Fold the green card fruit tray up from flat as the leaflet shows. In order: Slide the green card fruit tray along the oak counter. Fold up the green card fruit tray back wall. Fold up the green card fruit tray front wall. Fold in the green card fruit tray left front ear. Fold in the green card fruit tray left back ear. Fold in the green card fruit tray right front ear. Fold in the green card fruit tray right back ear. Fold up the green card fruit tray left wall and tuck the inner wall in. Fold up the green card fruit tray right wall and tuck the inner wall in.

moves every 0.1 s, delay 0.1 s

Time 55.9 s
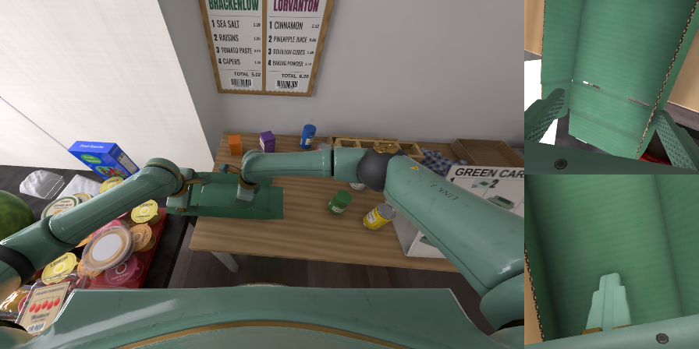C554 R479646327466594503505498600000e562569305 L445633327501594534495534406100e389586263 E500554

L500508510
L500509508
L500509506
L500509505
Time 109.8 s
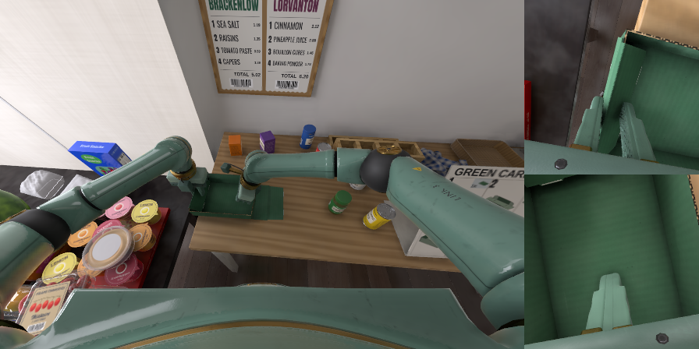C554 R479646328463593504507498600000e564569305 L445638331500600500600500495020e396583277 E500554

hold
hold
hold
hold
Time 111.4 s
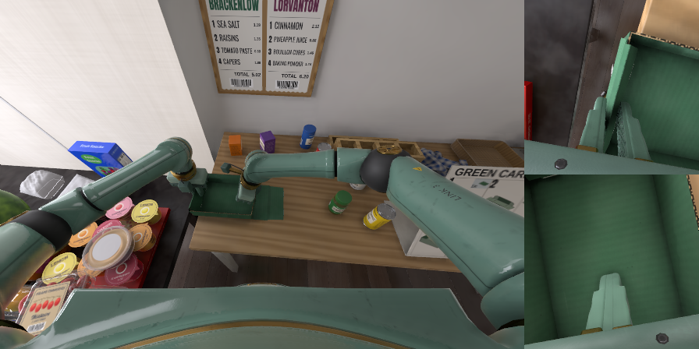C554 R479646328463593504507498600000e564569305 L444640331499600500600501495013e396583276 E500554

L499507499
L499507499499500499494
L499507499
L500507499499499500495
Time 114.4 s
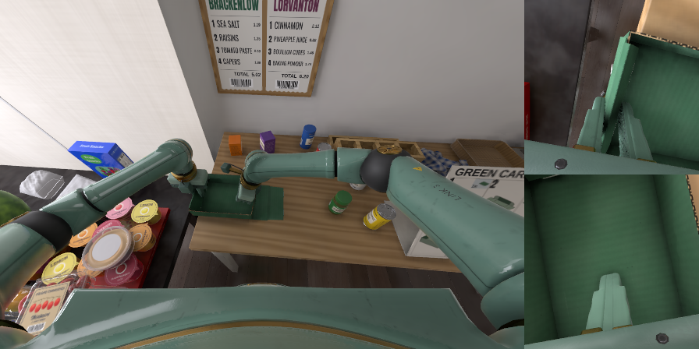C554 R479646327463593504507499600000e564569305 L444641330499600499600501494016e396583276 E500554

L495502500
L494502501
L494502501
L494502501
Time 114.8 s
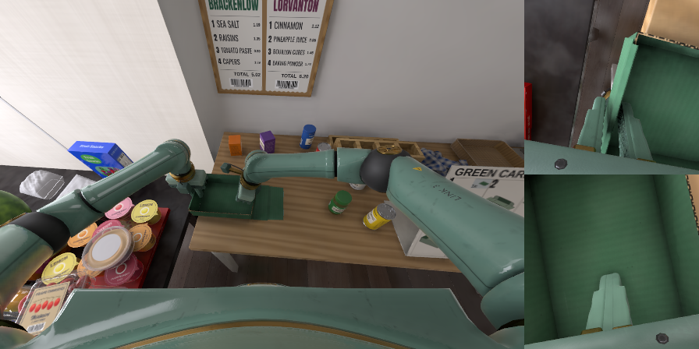C554 R479646327463593504507499600000e564569305 L443641331499600499600501494016e395583275 E500554

L495502501
L496503501
L497504500
L497504500
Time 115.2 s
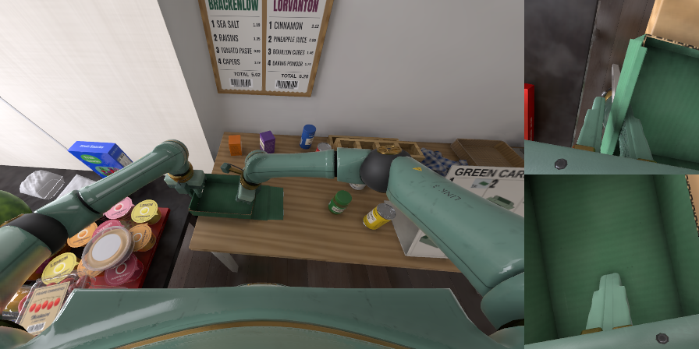C554 R479646327463593504507499600000e564569305 L442642331500600499600500494017e395583275 E500554

L497504500
L497505500
hold
hold
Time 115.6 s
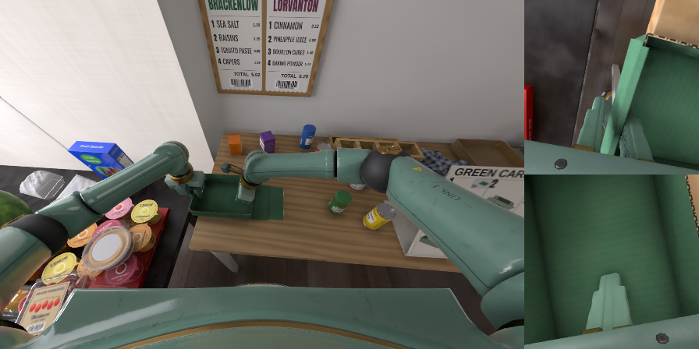C554 R479646327463593504507499600000e564569305 L441643330500600499600500494017e395584274 E500554

hold
L498501501506499501500
L498500501513499501500
L499499501516500500500
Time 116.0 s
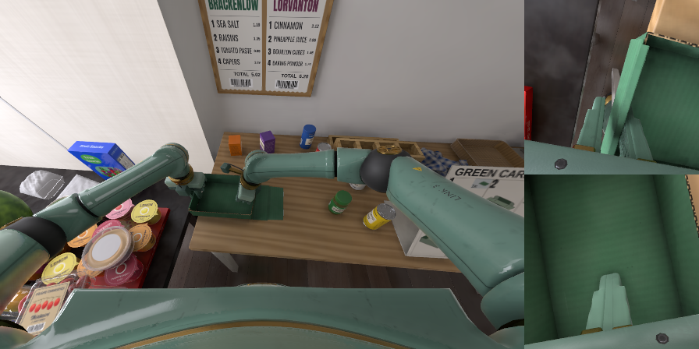C554 R479646327463593504507499600000e564569304 L442643330499600509600501495016e393584271 E500554

L499499500517500500500
L499499500517500501500
L500500500517500501496
L500500501516500500500
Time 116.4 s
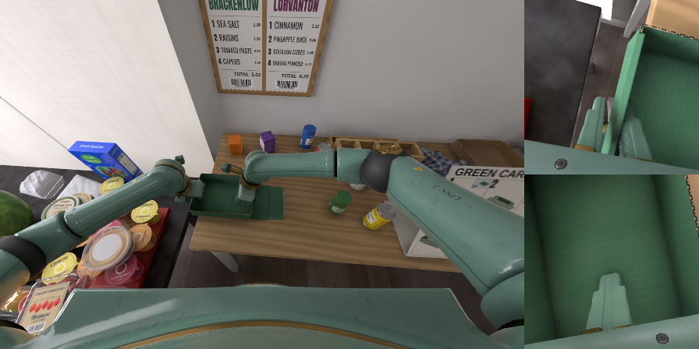C554 R479646327463593504507499600000e564569305 L442643330499594533600503495013e389586263 E500554

L500500501516500500496
L501500500517499501500
L500500500516499501497
L501500500509500500500
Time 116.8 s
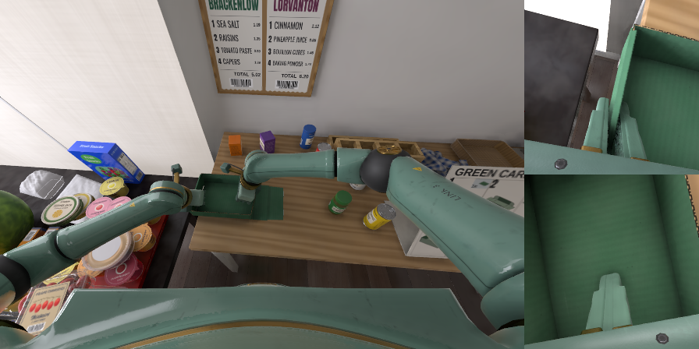C554 R479646327463593504507499600000e564569305 L443642330499584554600504496008e387588255 E500554

hold
hold
R502490501498505498500e500489505
R503473501496511497500 L501501500
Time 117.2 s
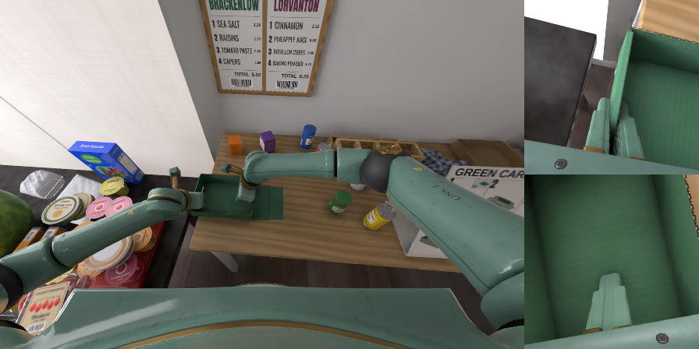C554 R480645327464593504510500600000e564568305 L443642330500583556600503495006e386587254 E500554

R503463501494514498500 L504501497
R505465499494515498500 L507501494501499502500
R506466499494516498500 L508501493
R505469499493517498500 L508501493
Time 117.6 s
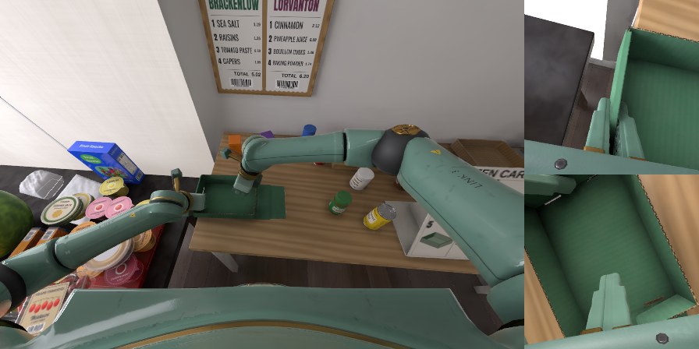C554 R481630327468595504531507595000e567557309 L445642328499583556600504496006e388589253 E500554

R502480499493517498500 L509501492
R498492500493516498500 L509501492501500501500
R497498500493516497500 L508501493
R497498501494517497500 L508501493
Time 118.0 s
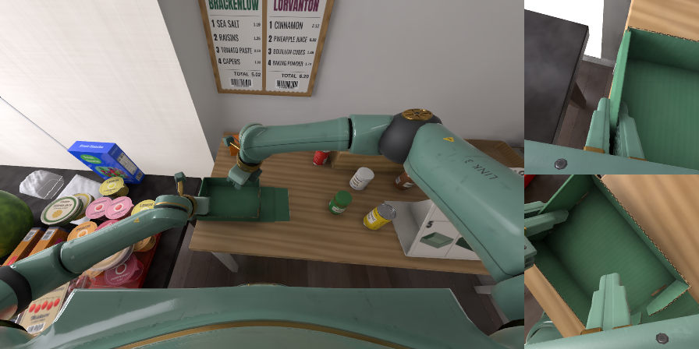C554 R481625327472596502554515583000e566552310 L448642325499583556600503496006e389591252 E500554

R497497500494517498500 L509501492
R498498499494516498500 L509500492
R498498499494516497500 L508500493
R497498500494517497500 L508501493
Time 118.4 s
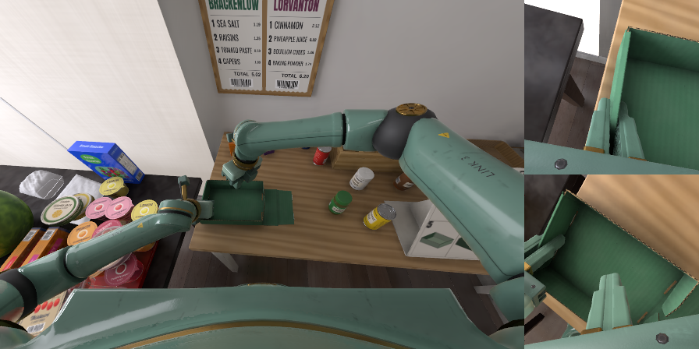C554 R480624327475597499574519565000e562550310 L452642322499583557600504496006e391593251 E500554

R496498500494517498500 L508501492
R495499499493516498500 L508501492
R489502500494516497500 L509500493
R482505500495517496500 L509500493
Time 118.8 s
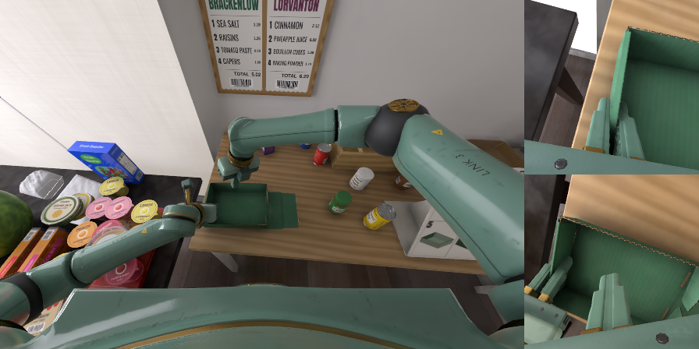C554 R477624328479598496588521543000e557549310 L455642319499583556600504496006e393595250 E500554

R478506500495518495500 L508500493
R478507500495518495500 L506500493
R478507499495517495500 L504500496
R478507499495517495500 L502500498
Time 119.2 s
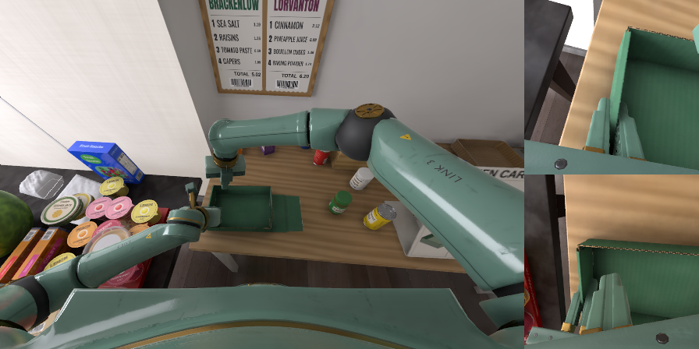C554 R467627328485599493597516516000e542550307 L458642317499582557600503496006e395597249 E500554

R477507500496518495500
R478507501496516496500
R486504500498510497500
hold
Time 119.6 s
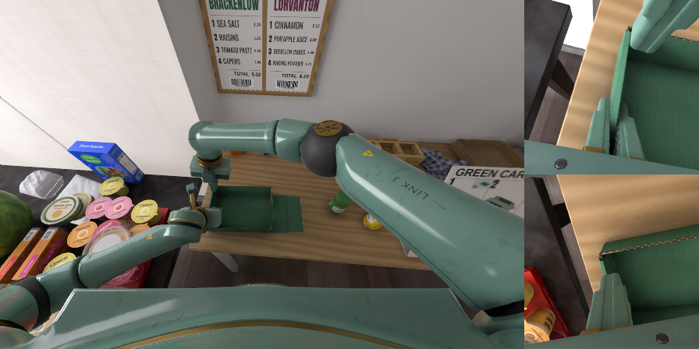C554 R459630328489599489599510493000e528553301 L459642316499582557600503497006e396597249 E500554

hold
hold
hold
hold
hold
